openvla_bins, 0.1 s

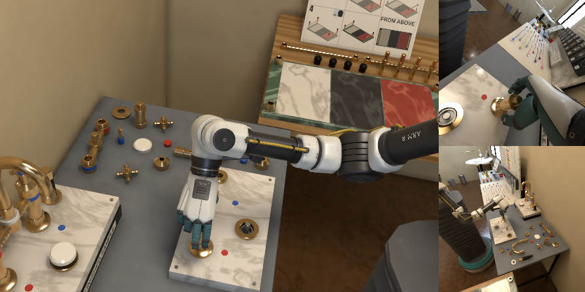R -36 186 1029, -9 72 69, -14 68 -72, 48, tips 15 15 124, 24 78 125, 6 79 125, -10 40 66, -21 39 59. Base. Camera 938, 8 -72 -69

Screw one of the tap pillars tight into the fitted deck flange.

128 128 128 129 116 117 129 128 128 128 128 128 128 128 128 128 128 128 128 128 128 128 128 128 128
